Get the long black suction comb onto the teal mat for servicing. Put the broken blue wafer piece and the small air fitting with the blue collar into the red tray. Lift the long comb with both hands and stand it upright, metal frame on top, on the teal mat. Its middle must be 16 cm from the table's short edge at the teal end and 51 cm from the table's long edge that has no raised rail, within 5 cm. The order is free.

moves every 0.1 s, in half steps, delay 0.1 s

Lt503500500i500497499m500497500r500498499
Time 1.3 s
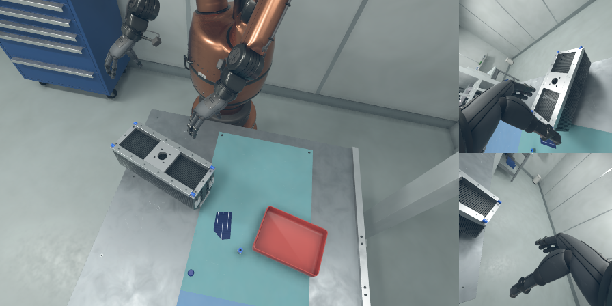C559 R426668425500600499419499442080t513490603i518589604m503590605r489590602e465576500 L497661368500600500581500559081t513510603i518411604m503411605r489410602e546569436

Lt518489500i501492496m500486496r498485494
Lt518481501i502493497m500485495
Lt514467501i502494497m500485494r498486493
Lt508466498i501494497m500485493
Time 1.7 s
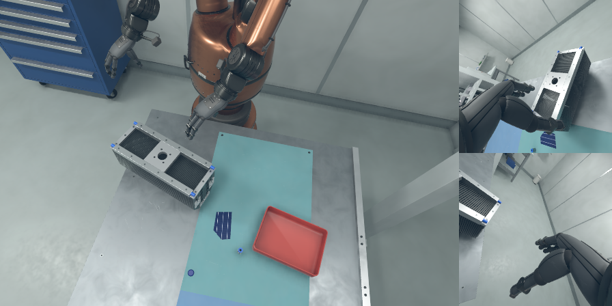C559 R426668425500600499419499442080t513490603i518589604m503590605r489590602e465576500 L497661368500600500581500559081t528498604i519406602m503398602r488397597e546569436

Lt504464492i500494497m500487493
Lt503465486i500494497m500489494
Lt501468482i500494497m500492495
Lt499473480i501494496m500494496
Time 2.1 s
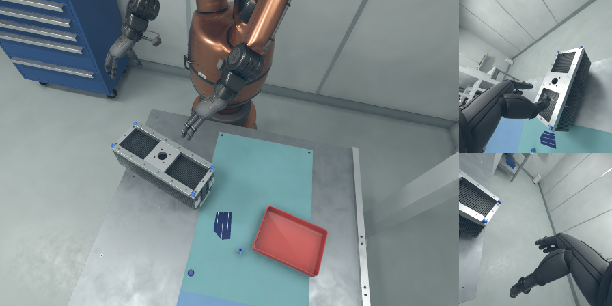C559 R426668425500600499419499442080t513490603i518589604m503590605r489590602e465576500 L497661368500600500581500559051t534455596i519400599m503382594r487392594e546569436

Lt497481481i501494496m501494496
Lt498489484i501494496m501495496
Lt504494487m500495496
Lt508496491i500494496m500496496
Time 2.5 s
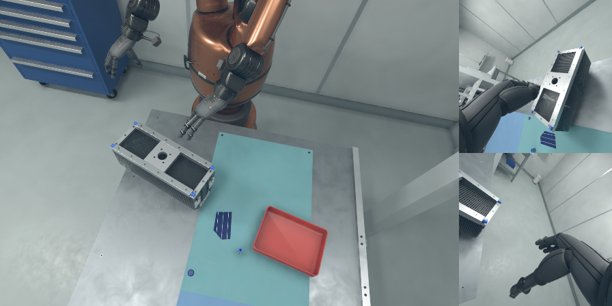C559 R426668425500600499419499442080t513490603i518589604m503590605r489590602e465576500 L497661369500600500581500559034t534432574i520395596m504375589r487392594e546569436

Lt508496492
L508500497t506497493
L521500491
L540504479
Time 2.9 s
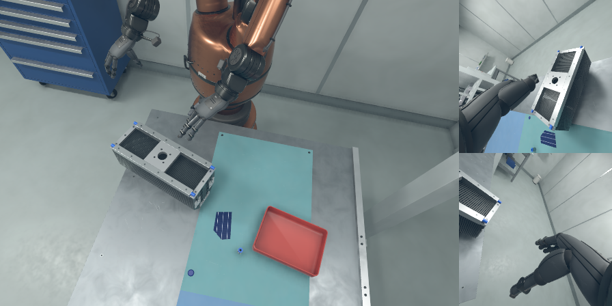C559 R426668425500600499419499442080t513490603i518589604m503590605r489590602e465576499 L498661368500600500580500559034t543427564i520391593m504371586r487392594e547569436

L560508462
L567514444500502500500
L566518433
L556528426
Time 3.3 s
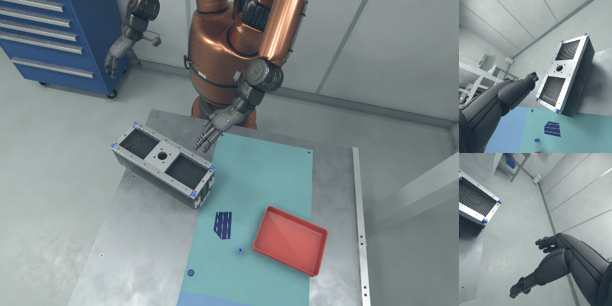C559 R426668425500600499419499442080t513490603i518589604m503590605r489590602e465576499 L511664358500600500581500559033t544427562i520390593m504371586r487392594e548572432

L542538420498500499500
L528548419498502499500
L517558422
L508568430
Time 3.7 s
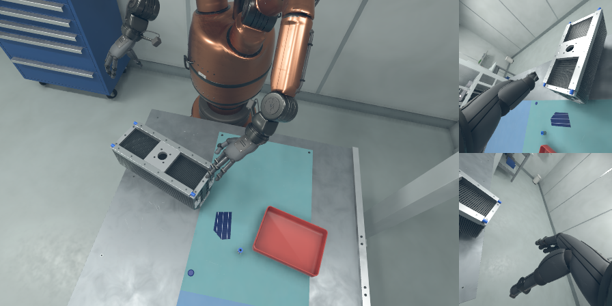C559 R426668425500600499419499442080t513490603i518589604m503590605r489590602e465576499 L519673341500600500582500558033t544427563i520390593m504371586r487392594e548583419

L498576438
L492582448
L490588457498502499500
L490592465
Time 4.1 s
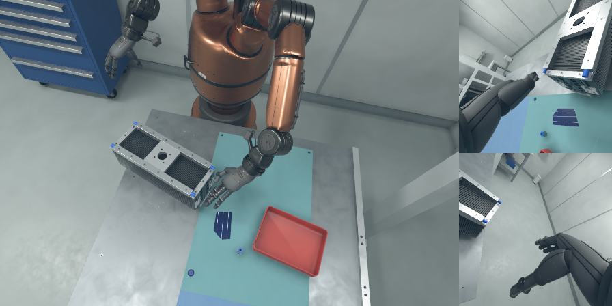C559 R426668425500600499419499442080t513490603i518589604m503590605r489590602e465576499 L519690328500600500582500558033t544427563i520390593m504371586r487392594e546600406

L491596474
L494594482
L496590489
L495572493
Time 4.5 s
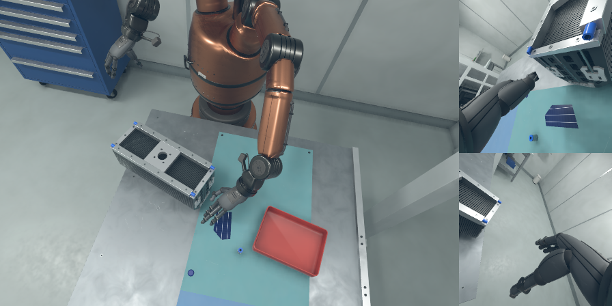C559 R426668425500600499419499442080t513490603i518589604m503590605r489590602e465576499 L518711323501600500582499557033t544426563i520390593m504371586r487392594e544619398

L497546497
L500524500
hold
hold
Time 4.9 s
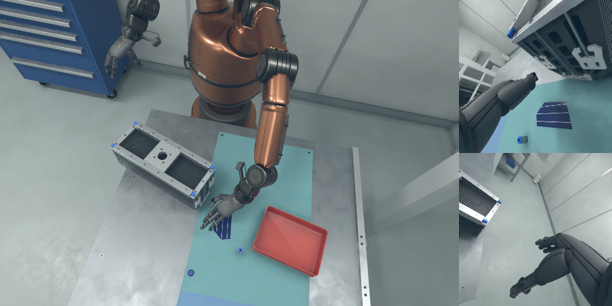C559 R426668425500600499419499442080t513490603i518589604m503590605r489590602e465576499 L517720323501600500582500557033t544427563i520390593m504371586r487392594e544629396

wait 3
L500500500
R502510501e500510500 L500510500e497510500
R502528501e500528500 L500528500e497526500
R500542500e501542498 L499542502e500540500
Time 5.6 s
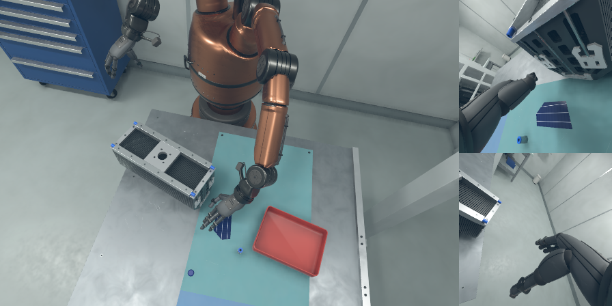C559 R426669425500600499419499442080t513490603i518589604m503590605r489590602e465577499 L517721322501600500582500557033t544427562i520390593m504371586r487392594e544630396

R500548500e503546497 L500548500e500546500
R500548500e503544497 L500548500e500548500
R499542502e500542500 L500542500e500542500
R499528502e496536507 L500528500e502530501
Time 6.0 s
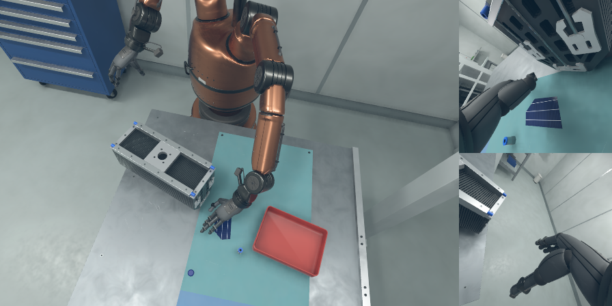C559 R426680425500600499419500442080t513490603i518589604m503590605r489590602e466587499 L517731322501600500582500557033t544427562i520390593m504371586r487392594e543640396

Le500514500
hold
hold
L502502501
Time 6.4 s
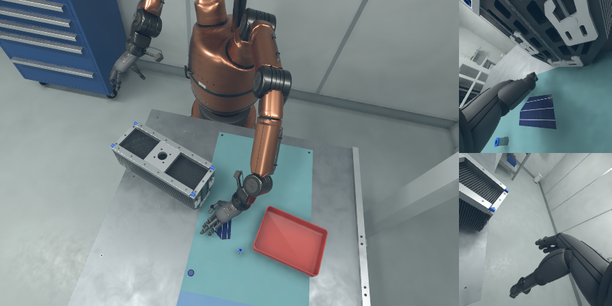C559 R426683425500600499419499442080t513490603i518589604m503590605r489590602e465591500 L517735322501600500582500557033t544427562i520390593m504371586r487392594e543644396

hold
hold
hold
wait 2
L501508498
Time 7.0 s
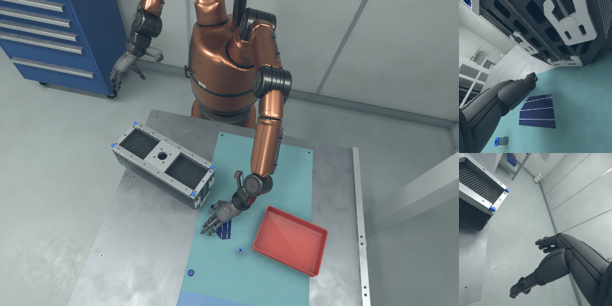C559 R426683425500600499419499442080t513490603i518589604m503590605r489590602e465591500 L517735322501600500582500557033t544427563i520390593m504371586r487392594e544644396

L501516498499500502500
L501518498
L501512498
L500510500
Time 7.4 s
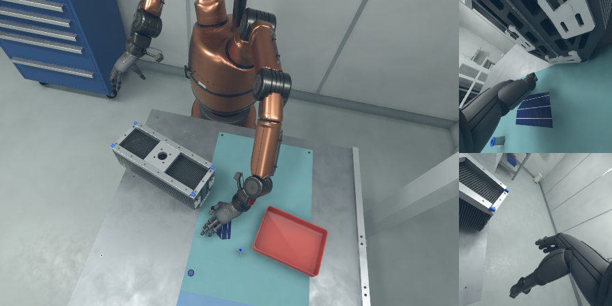C559 R426683425500600499419499442080t513490603i518589604m503590605r489590602e465591500 L517738322500600499582500557033t544427563i520390593m504371586r487392594e544647396

L500512500
Li501499498
Li501498498r499502502
L500508500503500497500
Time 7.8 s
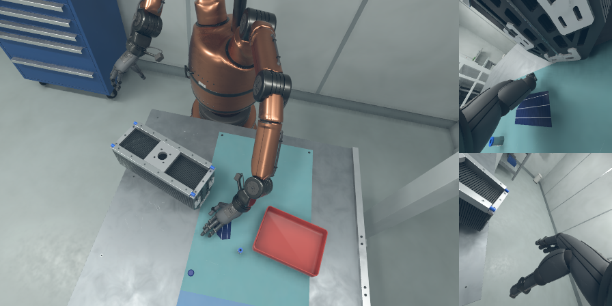C559 R426683425500600499419499442080t513490603i518589604m503590605r489590602e465591499 L518738322499600498582502557034t544427562i521389592m504371586r488391593e544648396

L499508502i499501501r498503503
Li499503502r498505503
L503508505501500496500r497506504
L509508508499500492500i500502502
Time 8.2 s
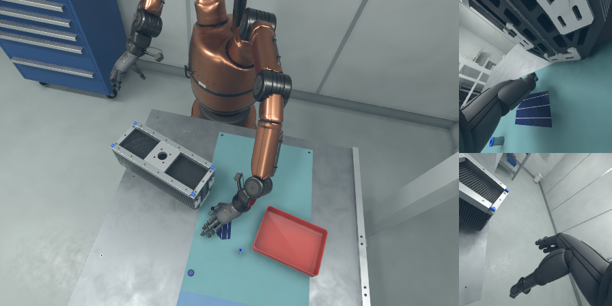C559 R426683425500600499419499442080t513490603i518589604m503590605r489590602e465591499 L517738322499600497582502557034t544427563i521389591m504371586r487391594e545648396

L521506515501500490500i500505504r498505503
L531506522499498492500i500505504r499505502
L540506527r501504502
L545506531i500505504r503504502
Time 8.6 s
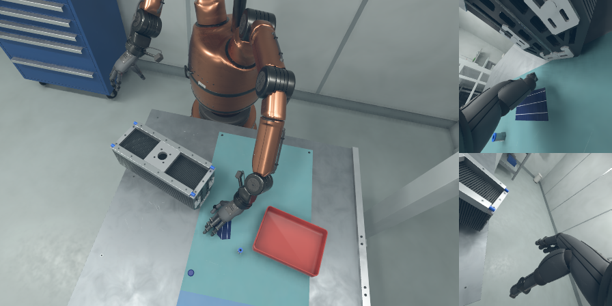C559 R426683425500600499419500442080t513490603i518589604m503590605r489590602e465591499 L520738324503600495582500557034t544427563i520389591m504371586r485391593e547644397

L545506531i501505504r505504502
L545506531r505504503
L545504531i501507505r504504503
L545504531i500508506r501504504
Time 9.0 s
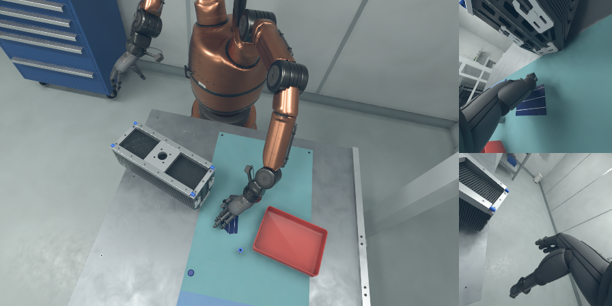C559 R426683425500600499419499442080t513490603i518589604m503590605r489590602e465591499 L529738330504600494582500557034t544427563i521388591m504371586r489392593e555639399

L545506531i500509507r498504504
L545506531i499509506r495504503
L546506532i498509506r493505502
L546506532i499503502r492500499e521484513
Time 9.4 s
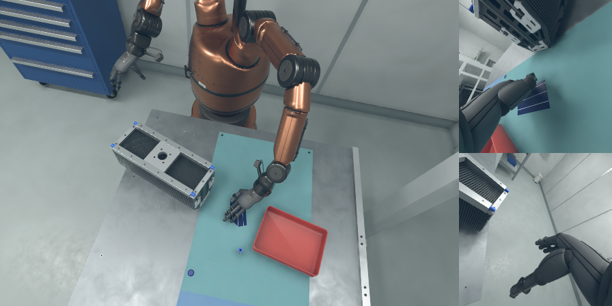C559 R426683425500600499419499442080t513490603i518589604m503590605r489590602e465591500 L537738335504600494582500557033t544427563i521391593m504371586r488392595e563636401

L545508531i500495496r495497496e518488510
L542506528r500496495e518490510
L531496522507502498500i502495495r506497497e509488508
L516484512510502501500i503495495r510499500
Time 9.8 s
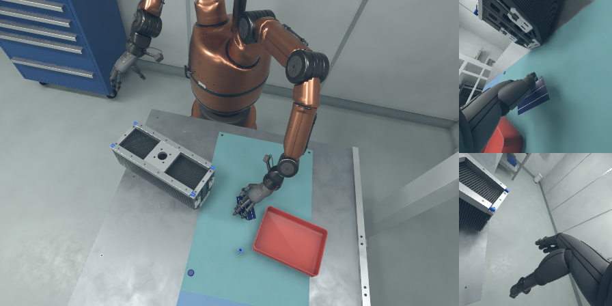C559 R426683425500600499419499442080t513490603i518589604m503590605r489590602e465591500 L546738341504600495582500557034t544427563i520388591m504371586r482391592e568633404

L501464498515504505500i503496496r505501502
L491446492519506509500i501500500r501502503
R500500500 L483438486524508512500i499503503r498502502
L479444485524508512500
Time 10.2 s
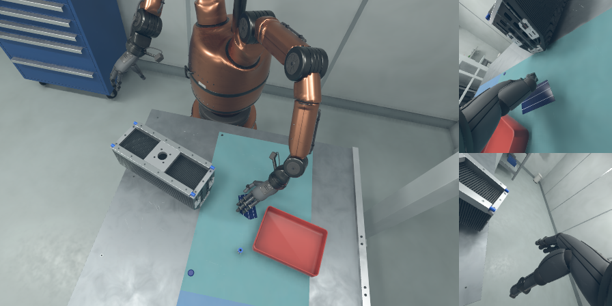C559 R426683425500600499419499442080t513490603i518589604m503590605r489590602e465591500 L547731342500600505584497555035t544427563i522386589m504371586r489390593e565630404

L482458487519506509500i499503502
L488474492513502506500
L494488498
hold
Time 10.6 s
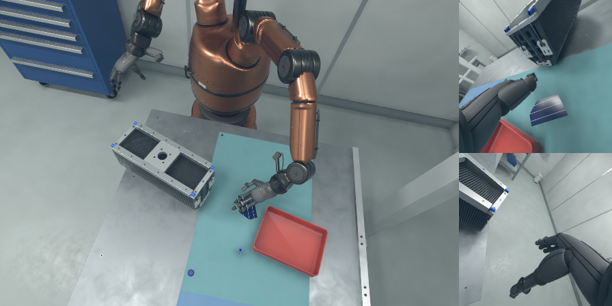C559 R426683425500600499419499442080t513490603i518589604m503590605r489590602e465591500 L542722340493598519586496550033t544427563i521391593m504371586r488392594e560632402

L500498500500502500500
hold
L500500500
hold
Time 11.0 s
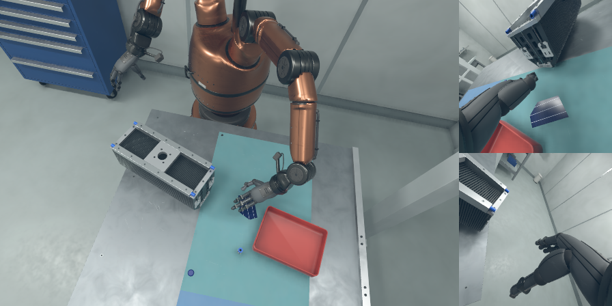C559 R426683425500600499419499442080t513490603i518589604m503590605r489590602e465591500 L542721340493598520587496550033t544427562i521391593m504371586r488392594e560632402

Lt506504504i498502502m500506506r500502501
Lt513522522i496509506m499539520r500520508
Lt502550538i494516509m500577507r502555501
Lt470574537i494518509m501582475r504570472
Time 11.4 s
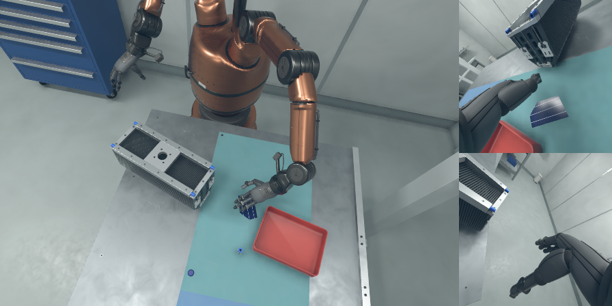C559 R426683425500600499419499442080t513490603i518589604m503590605r489590602e465591500 L542721340493598520587496550029t554436574i518396596m503393601r488403599e560632402

Lt456562522m502554458r504553459
Lt464539505r502522463
Lt482518497i499502501r501504484
Lr500501494
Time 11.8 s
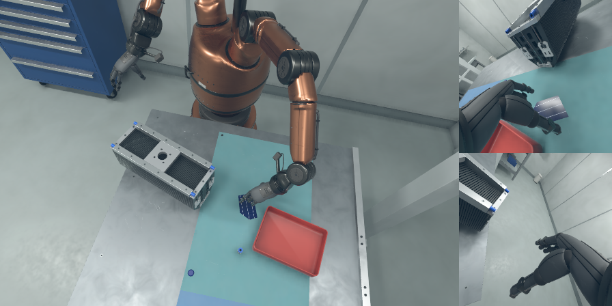C559 R426683425500600499419499442080t513490603i518589604m503590605r489590602e465591500 L542721340493598520587496550055t516504605i513411603m505463564r492466561e560632402

Lr500500496
hold
Lt499501500
Lt499497501i500502501
L500496500500502500500t500491500i500510500
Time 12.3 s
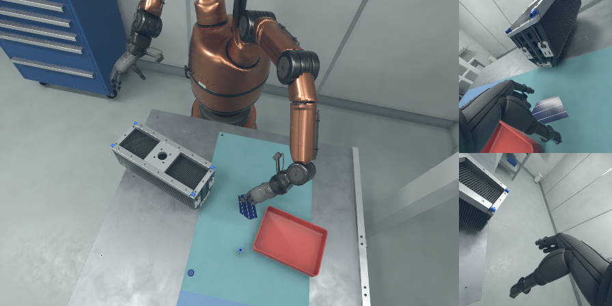C559 R426683425500600499419499442080t513490603i518589604m503590605r489590602e465591500 L542721340493598520587496550061t513510603i513411604m505464563r492467556e560632402

L497492500500506500500t500486495i500511497
L493486499500516500500t500487491i500513491
L490478496500526500500t500489496i500506500m500500499r500500499
L488474495500530500500t500502500i500499498
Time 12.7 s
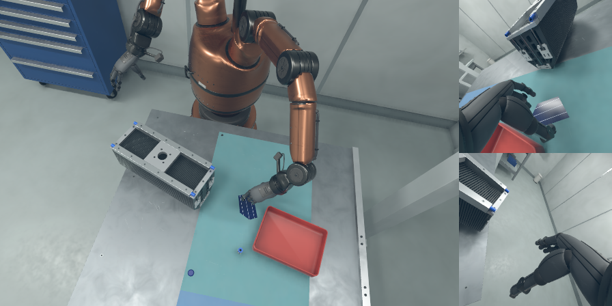C559 R426683425500600499419499442080t513490603i518589604m503590605r489590602e465591500 L542720339494598520589496545041t513497600i513424601m505464563r492467556e559633401

L484474494500532503500t500501497i500501496
L484486494500530503500t500494498i500508498
L485502495500526500500t500501498i500499499
L489512498500520500500t500498500i500502499
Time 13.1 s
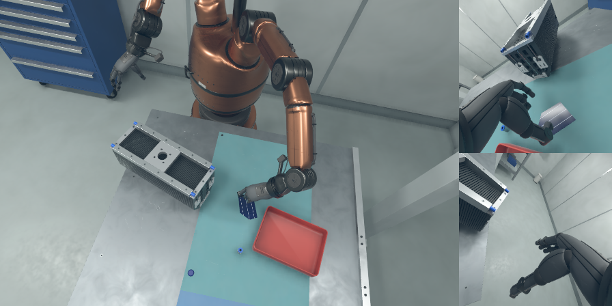C559 R426683425500600499419499442080t513490603i518589604m503590605r489590602e465591500 L539715338498598521597498523036t513494597i513428598m505464562r492467555e556638399

L494516500500512500500t500491499i501511496m500500498r500499498
L497512500t500501498i500499498m500500501r500500501
L500506500t500495499i500503500m500500499r500500499
Lt500506498i499492499m500500501r500500501
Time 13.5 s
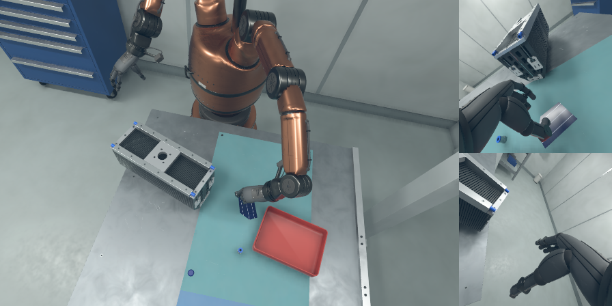C559 R426683425500600499419499442080t513490603i518589604m503590605r489590602e465591500 L537718338500598521599497513027t513488596i513435596m505464561r492466554e554645398

hold
L500498500m500500501r500500501
R500506500e500506500 L500504500e498506499
R500520500e500520500 L500520500e498522499
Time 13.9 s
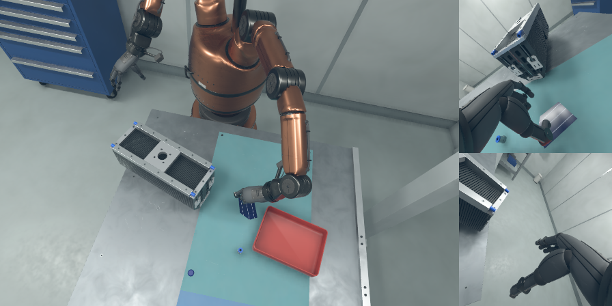C559 R426683425500600499419499442080t513490603i518589604m503590605r489590602e465591500 L537718338500598521599497513035t513493595i512427595m505464562r492466555e554645398

R500536500e501536498 L500538500e500538500
R502548501e503544497 L500546500e500546500
R502550501e503546497 L500548500e500548500
R499544502e501544498 L499544502e500546500
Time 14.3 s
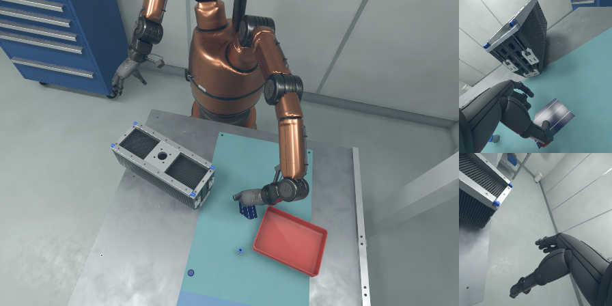C559 R426691425500600499419500442080t513490603i518589604m503590605r489590602e466598499 L537726338500598521599497513036t513494594i512427595m505464562r492466555e554652397

R499534502e499540504 L499534502e500536500
R500516500e496526507 L502518501e500520500
hold
hold
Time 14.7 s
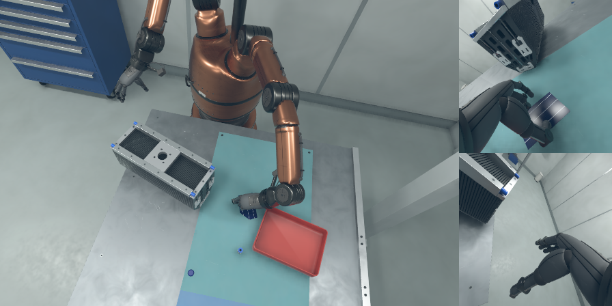C559 R426698425500600499419500442080t513490603i518589604m503590605r489590602e465606500 L537733338500598521599497513036t513494594i512427595m505464562r492466555e554660398

hold
hold
L500500500
hold
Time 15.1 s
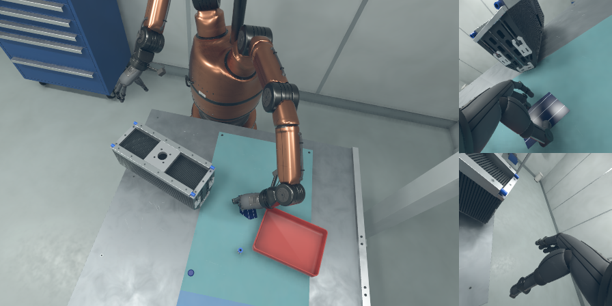C559 R426698425500600499419499442080t513490603i518589604m503590605r489590602e465606500 L537733338500598521599497513036t513494594i512427595m505464562r492466555e554660398

hold
L500502500
L499506502
L500510503500498500500
R499500502 L500510503
